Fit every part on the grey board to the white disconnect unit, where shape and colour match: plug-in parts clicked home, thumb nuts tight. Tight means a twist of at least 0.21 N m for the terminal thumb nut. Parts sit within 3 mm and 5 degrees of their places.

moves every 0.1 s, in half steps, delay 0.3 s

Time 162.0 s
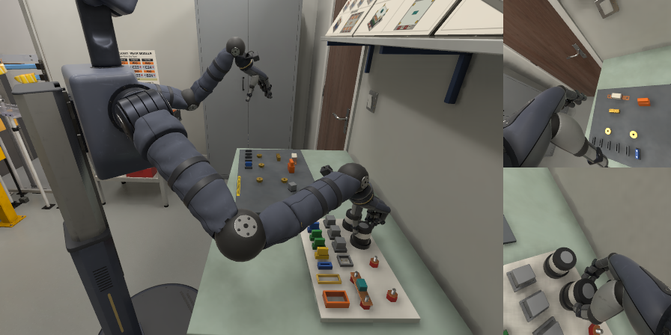C527 R582622399502600496586500550041t515517624i524573625m506574626r490542556l478542551e496580342 L508556530500600500420500440096t515512623i521394624m504394625r487393622l472396602e432561537

R498520500t502535489i499483496
R500514500t503537488i498482495m500480492r500501500
R500512500i498482496m500480493
R498510500
R498504500
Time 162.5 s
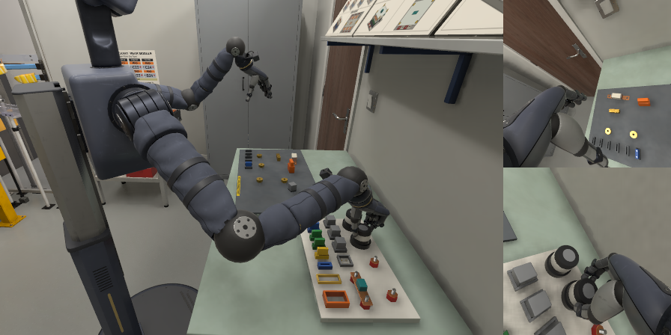C527 R582625399502600496586500550039t515518624i524572625m506573625r490542556l478542551e496581342 L508556530500600500420500440096t515512623i521394624m504394625r487393622l472396602e432561537

R498498500
R498494500
R498492502 L498498500
hold
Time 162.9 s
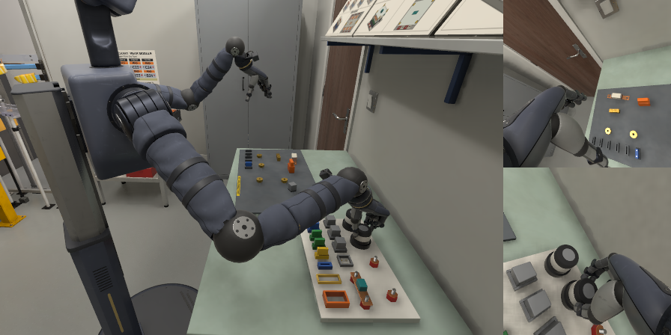C527 R583625399502600496586500550039t515518624i525572625m506573625r490543556l478542551e496581342 L508556530500600500420500440096t515512623i521394624m504394625r487393622l472396602e432561537

hold
hold
R498496502t502519496i498491498m499490497
R498498500t500501500i500500501m500499500
Rt500499500i500502500m500502500
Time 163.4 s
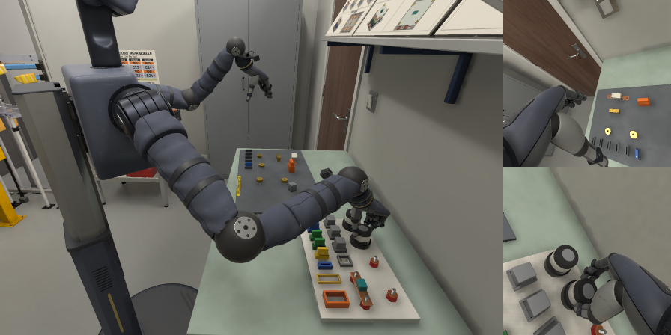C527 R583625399502600496586500550039t515518624i525571626m507573626r490543556l478542551e496581342 L508556530500600500420500440096t515512623i521394624m504394625r487393622l472396602e432561537

R498494502t500498500i501503500m501503500
R495476507t500497499i500503499m500503499
R491456514t500494500i500507500m500507500r500499502l500499501
R479452539t500492500i499510500m500508500r500500504l501497503
R467458568t500495500r500499504l501498505
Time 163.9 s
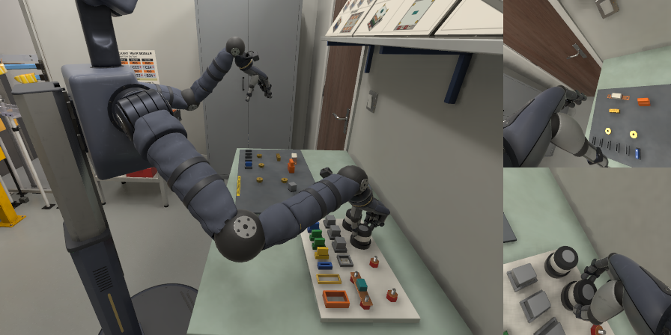C527 R582623400502600496586500550045t515515625i525574626m507576626r490543556l478542551e496581342 L508556530500600500420500440096t515512623i521394624m504394625r487393622l472396602e432561537

R458480586t500499500r500497504
R455498591r500498504l500500502
R453510591502500502500r500499505l500500502
R455512591
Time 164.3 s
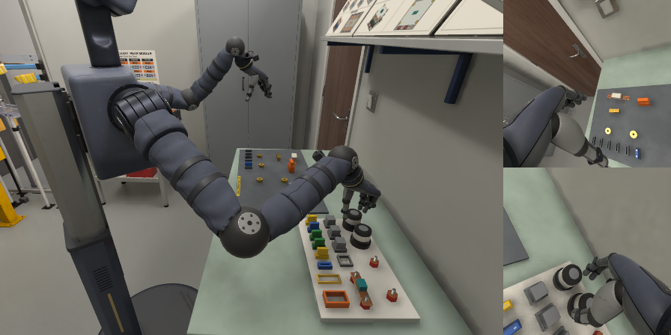C527 R577614410502600496586500550061t514508624i524584626m507584626r490542560l479539555e498579344 L508556530500600500420500440096t515512623i521394624m504394625r487393622l472396602e432561537

R455514591r500500502l500500502
R455514591r500500501
R455514591502500502500l500500502
R455514591
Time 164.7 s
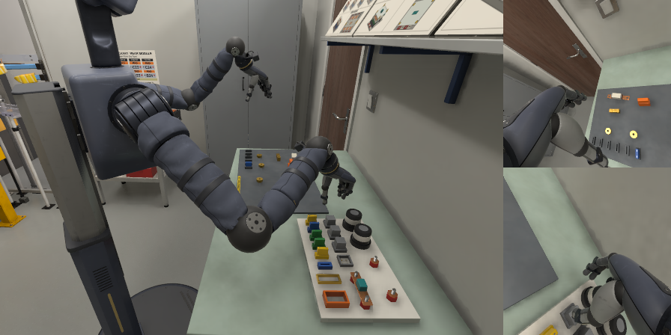C527 R567616430502600497586500550060t514509624i524585626m507584626r490540565l478539557e500586354 L508556530500600500420500440096t515512623i521394624m504394625r487393622l472396602e432561537

R455514591
R453512591l501500501
R455512591502500500500
R455514591e496516570
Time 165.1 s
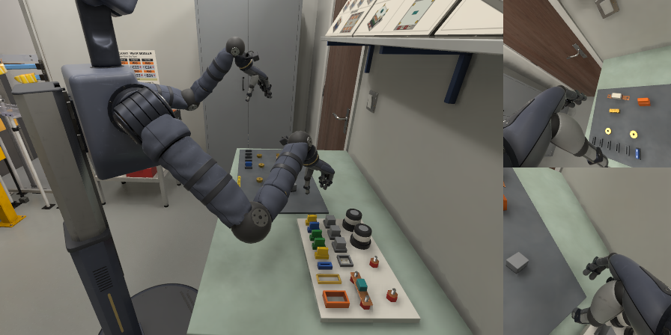C527 R557619450501600498586500550060t514509624i524585626m507584626r490540566l478539559e501593368 L508556530500600500420500440096t515512623i521394624m504394625r487393622l472396602e432561537

R455514591e494512571
R454514589502500502500e490512573
R456518586
R459522581
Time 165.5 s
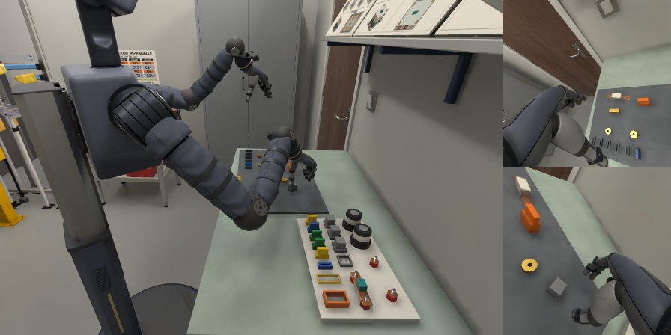C527 R546623473501600499586500550060t514509624i524585626m507584626r490540566l479539560e499599388 L508556530500600500420500440096t515512623i521394624m504394625r487393622l472396602e432561537

R467524562
R479524539
R489516518
hold
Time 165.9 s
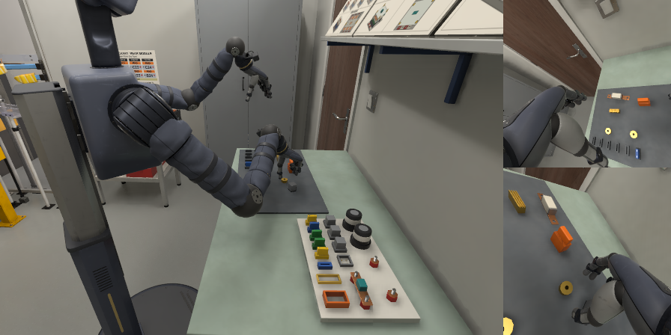C527 R538627489500600499586500550060t514509624i524585626m507584626r490540566l479539560e497600400 L508556531500600500420500440096t515512623i521394624m504394625r487393622l472396602e432561537

hold
hold
hold
hold
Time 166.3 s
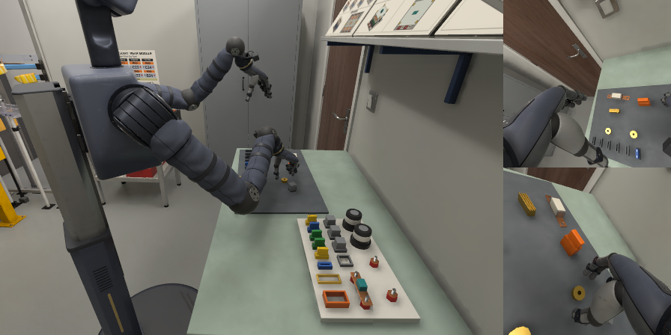C527 R536629493500600499586500550060t514509624i524585626m507584626r490540566l479539560e495601404 L508556530500600500420500440096t515512623i521394624m504394625r487393622l472396602e432561537

hold
R502502500
hold
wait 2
R500502500500502500500t501508500i500492500m500495500
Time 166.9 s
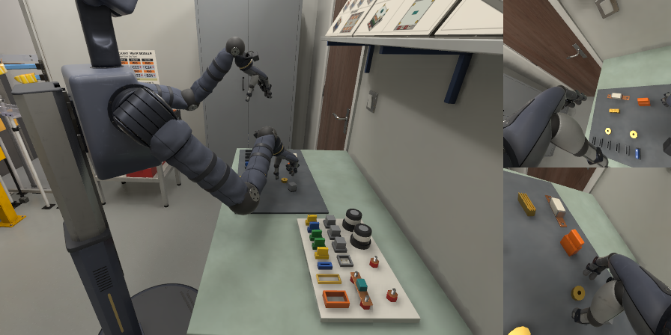C527 R536630493500600500586500550060t514509624i524585626m507584626r490540566l479539560e495601404 L508556530500600500420500440096t515512623i521394624m504394625r487393622l472396602e432561537

R500504498500504500500t501510500i500490500
R498506498500506500500t500505500i500495500m500495500
R498504500500506500500t500504500i500496500m500494500
R500506500500506500500i500497499m500497499
R500510500t501513498i499491499m499493498r500500498l500500498
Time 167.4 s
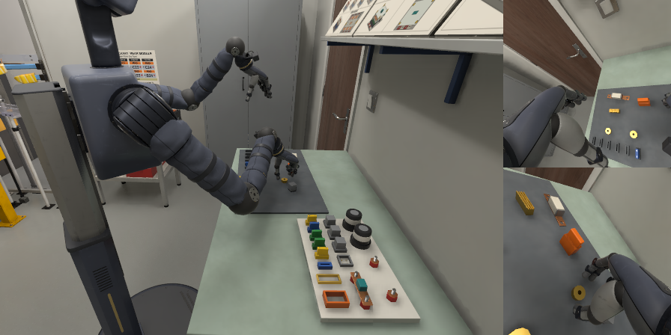C527 R536630492500600500587500548047t515516624i524577626m507580626r490540566l479539560e495602404 L508556530500600500420500440096t515512623i521394624m504394625r487393622l472396602e432561537

R500518500500504500500t500502500i500498500m500498500r500500501l500500499
R500522500t500511498i499495499m500493499r500500498l500500498
R500516500t499495501i500504501m500501501r500500501l500500501
Ri500503500
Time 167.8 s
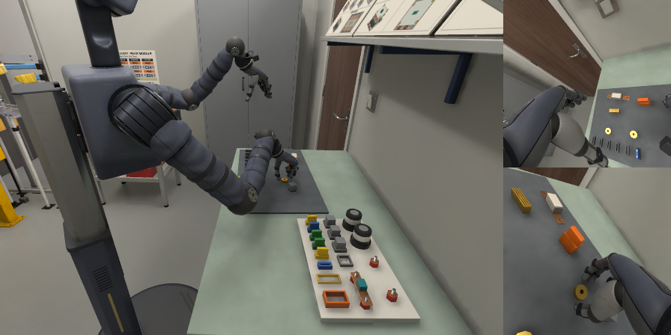C527 R536632493500600500589500545034t516523624i523571625m506574624r490540565l479539559e494602405 L508556530500600500420500440096t515512623i521394624m504394625r487393622l472396602e432561537

hold
hold
Rt500505500i500496500m500496500
Rt500506500m500495500
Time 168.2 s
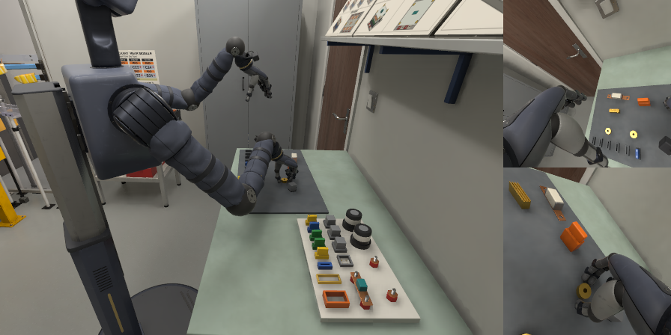C527 R536635493500600500590500544038t515520625i523574625m506574625r490540566l479539559e493603405 L508556530500600500420500440096t515512623i521394624m504394625r487393622l472396602e432561537

Rt500506500i500496500m500495500
Rt500505500i500496500m500495500
Rt500505500i500496500m500495500
Rt500505500i500496500m500495500
Rt500500499i500496500m500495500
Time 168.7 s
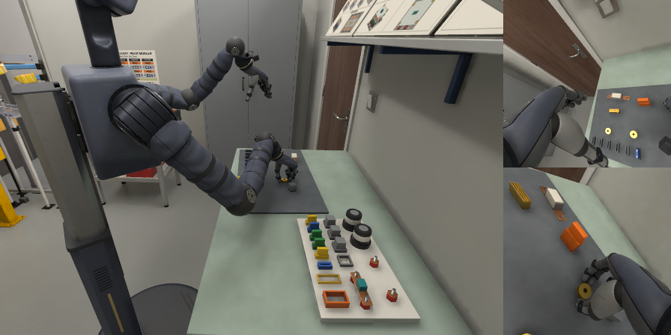C527 R536635493500600500590500544029t515525625i523570625m506569625r490540566l479539559e493603405 L508556530500600500420500440096t515512623i521394624m504394625r487393622l472396602e432561537

Ri500498500m500500499
Rt501506499m500498499
Rt501512497i500498499m500497498r500500497l500500498
Rt501515497i500496499m500494498l501500497
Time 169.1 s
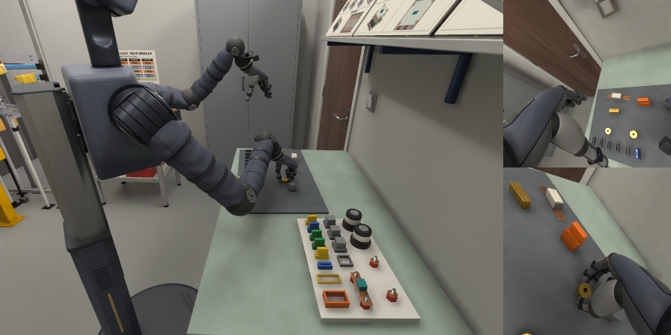C527 R536635493500600500590500544022t515528625i524566625m506565626r490540566l479539559e493603405 L508556530500600500420500440096t515512623i521394624m504394625r487393622l472396602e432561537

Rt501509498i499497499m500496499r500500497
Ri499496499r500500497l501501497
Rr500500497
Rt500507498m500495498r500500497l500500498
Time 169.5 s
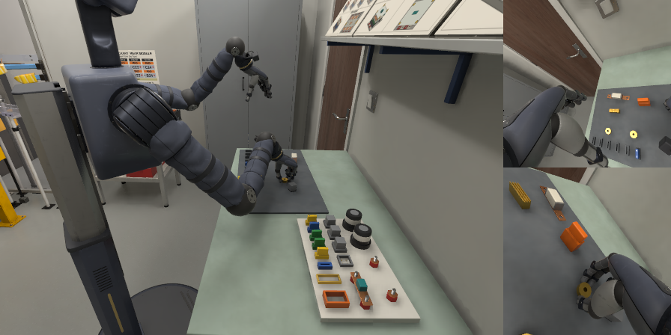C527 R536635493500600500590500544020t515530624i524566625m506565625r490540564l479539558e493603405 L508556530500600500420500440096t515512623i521394624m504394625r487393622l472396602e432561537

R500496498r500500497l500500498
R500478500
R500460500
R500452500m500496499r500501498l500501498
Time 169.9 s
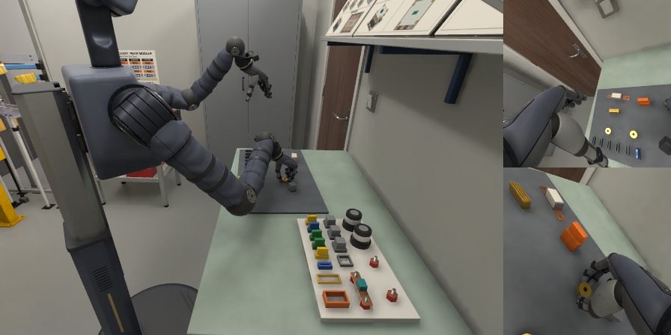C527 R536635493500600500590500544020t515530624i524566625m506565625r490540561l479540555e493603405 L508556530500600500420500440096t515512623i521394624m504394625r487393622l472396602e432561537

R500458500
R500476500
Rt501508498r499501499l500501499
R500498500
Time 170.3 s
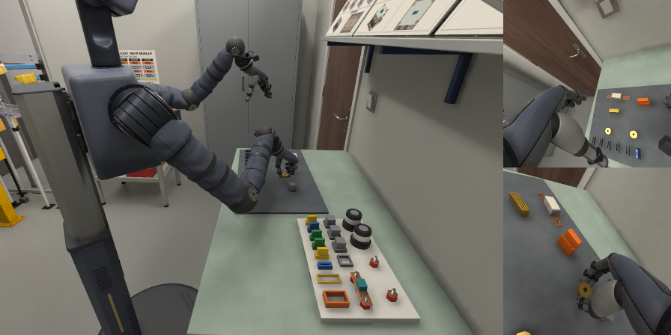C527 R536628492500600500590500544020t515530624i524566625m506565625r490540558l479540553e494602406 L508556530500600500420500440096t515512623i521394624m504394625r487393622l472396602e432561537

hold
R500496498r500502499
R503486483500502500500
R509474462500504500500e513496471
R515476434500508500500e514498446
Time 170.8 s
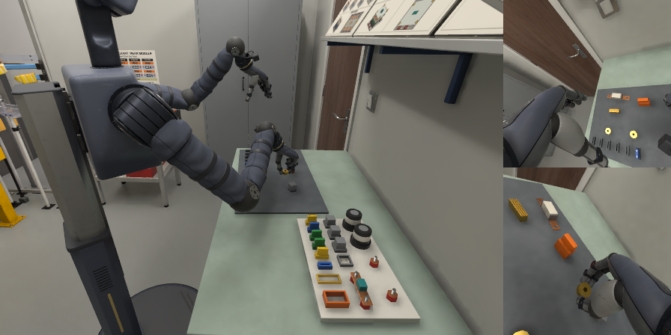C527 R536625492500600500590500544020t515530624i524566625m506565625r490541556l478542551e495601407 L508556530500600500420500440096t515512623i521394624m504394625r487393622l472396602e432561537

R521484412500510500500
R523494402500510500500
R523496400500510500500t500509498i499495499m500495498
R521498402500510502500t500510498
